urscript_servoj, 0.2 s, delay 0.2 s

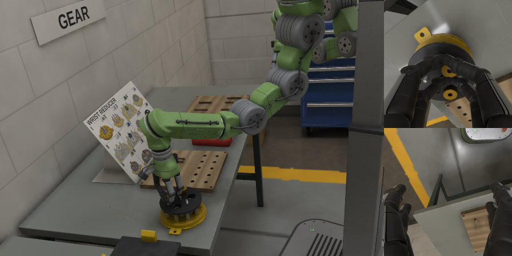R joints 31 -38 95 61 106 164 -15, 376 -371 145, 0 0 -100, 0 100 0, 126, tips 18 -74 147, 18 74 147, -18 74 147, -18 -74 147. L joints 59 19 35 57 125 142 -129, 340 637 65, 0 0 -100, 97 -25 0, 0, tips 21 -3 142, 18 -10 148, -18 1 143, -18 7 147. Torso joints 762. Base. Camera -329 1333 761, 55 -71 -44, -82 -56 -14
servoj([0.5350, -0.6633, 1.6577, 1.0668, 1.8439, 2.8641, -0.2622]) # right
rq_move(0) # right
set_thumb([0.018, -0.074, 0.147]) # right
set_index([0.018, 0.074, 0.147]) # right
set_middle([-0.018, 0.074, 0.147]) # right
set_ring([-0.018, -0.074, 0.147]) # right
servoj([1.0358, 0.3231, 0.6084, 0.9869, 2.1739, 2.4770, -2.2596]) # left
rq_move(255) # left
set_thumb([0.021, -0.003, 0.142]) # left
set_index([0.018, -0.010, 0.148]) # left
set_middle([-0.018, 0.001, 0.143]) # left
set_ring([-0.018, 0.007, 0.147]) # left
set_torso([0.762])
set_base([0.000, 0.000, 0.0000])

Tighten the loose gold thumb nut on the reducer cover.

servoj([0.5342, -0.6601, 1.6557, 1.0649, 1.8438, 2.8640, -0.2612]) # right
servoj([1.0315, 0.2824, 0.7244, 0.8799, 2.2209, 2.4116, -2.9107]) # left
set_thumb([0.019, -0.010, 0.137]) # left
set_index([0.018, 0.019, 0.132]) # left
set_middle([-0.018, 0.018, 0.133]) # left
set_ring([-0.018, -0.018, 0.132]) # left
